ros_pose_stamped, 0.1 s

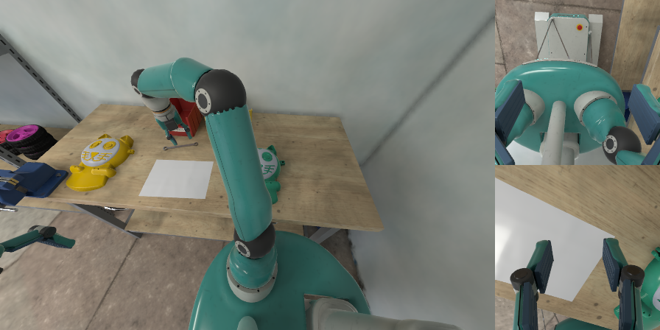R 374 -534 1046, -5 -14 -99, -83 -54 12, 49. L 367 -56 1204, 0 0 -100, 0 -100 0, 96. Camera 68 -75 1498, 6 -61 -79, -100 -9 0
right_pose: {position: {x: 0.3736, y: -0.5344, z: 1.0464}, orientation: {x: 0.877, y: -0.474, z: 0.011, w: 0.076}}
right_gripper: {position: 0.0493}
left_pose: {position: {x: 0.3675, y: -0.0562, z: 1.2040}, orientation: {x: 1.000, y: 0.000, z: -0.001, w: 0.001}}
left_gripper: {position: 0.0960}

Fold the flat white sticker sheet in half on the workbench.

right_pose: {position: {x: 0.3846, y: -0.5073, z: 1.0412}, orientation: {x: 0.838, y: -0.543, z: 0.007, w: 0.049}}
left_pose: {position: {x: 0.3672, y: -0.0561, z: 1.2041}, orientation: {x: 1.000, y: 0.000, z: 0.000, w: 0.002}}
